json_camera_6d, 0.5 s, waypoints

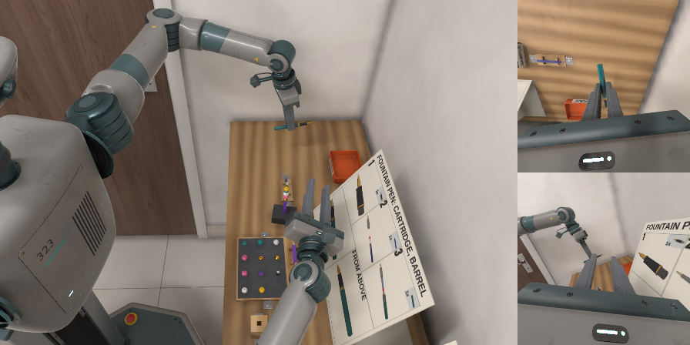R 149 38 987, 17 -73 67, 89 40 21, 32. L 103 -156 1285, 16 63 76, -24 -72 65, 11. Base. Camera 978, 1 -68 -74
{"right": {"position": [0.149, 0.038, 0.987], "rotation": [0.425, -0.557, -0.713, 0.889, 0.404, 0.215], "gripper": 0.032}, "left": {"position": [0.103, -0.156, 1.285], "rotation": [-0.957, 0.287, -0.035, -0.239, -0.720, 0.651], "gripper": 0.011}, "base": [0.000, 0.000, 0.000]}

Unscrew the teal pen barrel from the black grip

{"right": {"position": [0.150, 0.038, 0.987], "rotation": [0.425, -0.558, -0.713, 0.889, 0.404, 0.215], "gripper": 0.032}, "left": {"position": [0.138, -0.142, 1.208], "rotation": [-0.817, -0.291, 0.499, 0.560, -0.605, 0.565], "gripper": 0.000}, "base": [0.000, 0.000, 0.000]}
